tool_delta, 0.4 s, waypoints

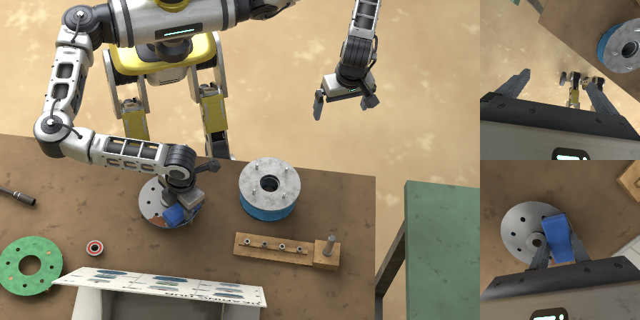R -50 1613 878, 0 100 0, 67 0 -74, 39. L 323 1468 1078, 0 100 0, -96 0 -28, 110. Base. Camera 2466, 5 84 53, 100 -6 0

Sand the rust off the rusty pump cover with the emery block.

R505500503500500509490 L500500500 B500500500
